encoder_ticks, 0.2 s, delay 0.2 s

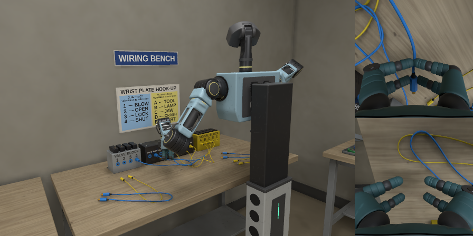R joints -5 112 -43 132 78 -44 -52, 242 -390 113, -8 0 -100, 0 100 1, 34, tips 19 -25 110, 19 25 109, -19 26 110, -19 -25 109. L joints -7 40 -10 117 44 -99 -15, 343 283 73, -6 -8 -100, -77 64 0, 0, tips 19 6 110, 19 -7 109, -19 -13 108, -19 12 107. Torso joints 859. Base. Camera -766 962 574, 82 -55 -19, -56 -83 -3
1992,3321,1563,3550,2939,1549,1457,34,19,-25,110,19,25,109,-19,26,110,-19,-25,109,1964,2507,1938,3379,2545,922,1877,0,19,6,110,19,-7,109,-19,-13,108,-19,12,107,859,0,0,2048

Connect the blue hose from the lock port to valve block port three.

1992,3320,1563,3550,2936,1548,1459,34,19,-26,110,19,26,110,-19,26,110,-19,-26,109,2089,2623,1916,3164,2655,971,1376,0,19,-3,102,19,6,98,-19,-1,99,-19,1,100,860,0,0,2048
